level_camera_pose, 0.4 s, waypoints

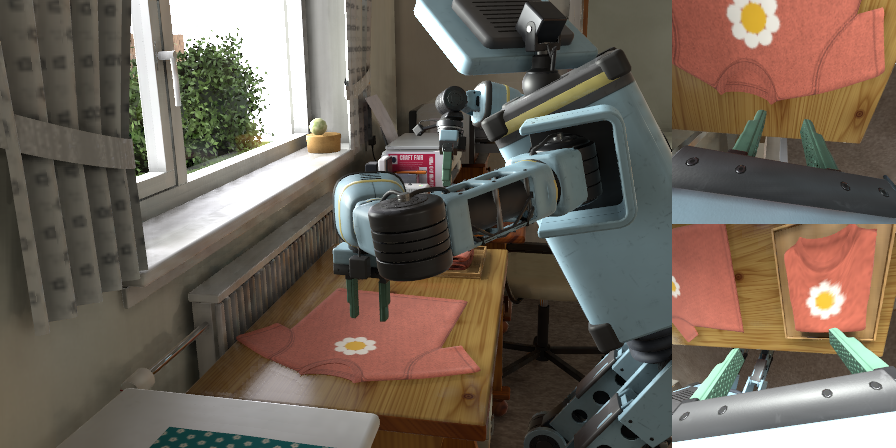R 276 341 1753, -11 95 -29, 16 31 94, 110. L 38 454 1129, 0 100 1, 92 0 -40, 45. Base. Camera 586, -1 25 97, 100 5 0
R569585688489595471516531594110 L510613532500600501592500460045 B500500500

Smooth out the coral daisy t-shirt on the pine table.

R555602661495592462475535590110
